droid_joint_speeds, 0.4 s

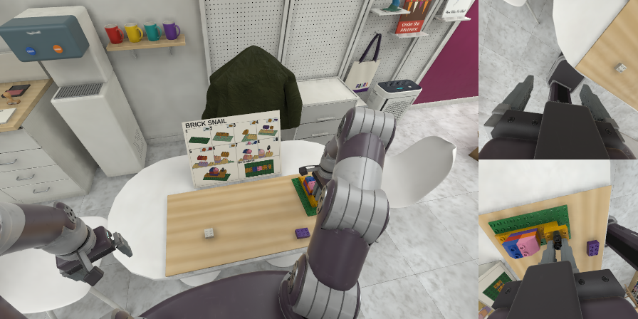R joints 37 42 18 89 -2 37 59, 383 -435 97, -10 5 -99, -99 7 10, 15. L joints 20 -11 26 133 0 33 -1, 266 262 238, 0 0 -100, 34 -94 0, 94. Torso joints 676. Base. Camera 18 -21 820, 64 -17 -75, -25 -97 0

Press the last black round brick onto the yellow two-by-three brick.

[0.03, -0.20, 0.15, 0.25, 0.08, -0.46, -0.10, 0.91, -0.01, 0.00, 0.00, 0.00, 0.00, 0.00, 0.01, 0.00, 0.000, 0.000, 0.000, 0.000]
